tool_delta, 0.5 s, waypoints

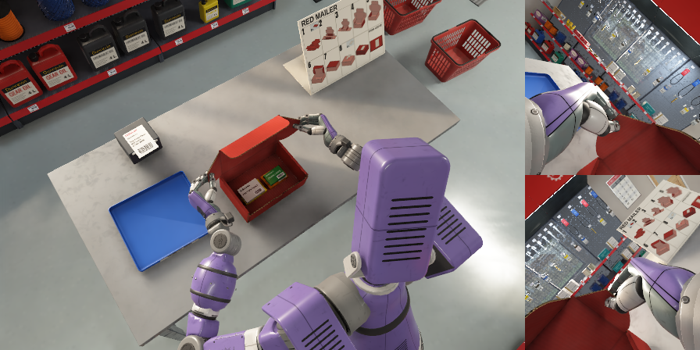R 175 1047 696, -98 17 13, 14 -1 99, 0, tips 15 39 124, 21 52 125, 4 52 125, -13 53 122. L -103 1046 495, 20 17 96, 98 1 -21, 0, tips 15 -40 125, 22 -52 126, 4 -54 125, -13 -56 122. Base. Camera 1235, 5 90 43, 100 -6 0

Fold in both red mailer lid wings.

R500488499489500503500t501514495i500495497m501493497r501496498 L499514498511500498500t501484494i498511496m500506498r501504498 B500500500
